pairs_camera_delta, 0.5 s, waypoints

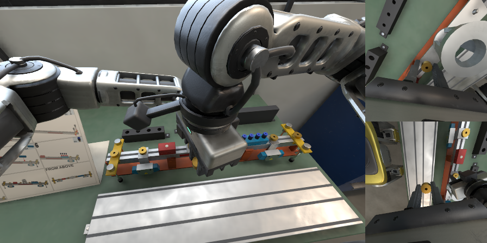R 30 77 269, 0 69 72, -37 -67 64, 23. L 29 79 476, 0 70 72, 53 61 -59, 33. Base. Head -7 46. Camera 508, 0 -70 -72

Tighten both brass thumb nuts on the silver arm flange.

R: position x=+0 y=+0 z=+0 grip=-22 | L: position x=+1 y=+0 z=-1 rotation rx=+0.0 ry=-33.0 rz=-33.9 | base forward=+0 left=+0 turn_left=+0.0
